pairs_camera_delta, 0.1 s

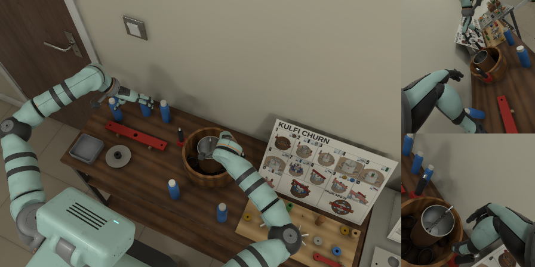R 80 49 1260, 0 45 89, 14 -88 44, 34, tips 13 7 105, 13 71 106, 5 37 62. L -240 -88 1287, 4 50 86, -100 6 1, 81, tips 13 26 94, 18 -105 94, 4 -105 95. Base. Camera 1352, -4 -50 -86

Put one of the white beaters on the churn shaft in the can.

R: position x=+36 y=+43 z=-8 rotation rx=+0.2 ry=+0.4 rz=+4.7 grip=-1 thumb thumb_x=+0 thumb_y=+0 thumb_z=+0 index index_x=+0 index_y=+0 index_z=+0 middle middle_x=+0 middle_y=+0 middle_z=-1 | L: position x=+1 y=+0 z=+0 rotation rx=+0.1 ry=-0.1 rz=+0.0 thumb thumb_x=+0 thumb_y=+0 thumb_z=+0 index index_x=+0 index_y=+0 index_z=+0 middle middle_x=+0 middle_y=+0 middle_z=+0 | base forward=+0 left=+0 turn_left=+0.0
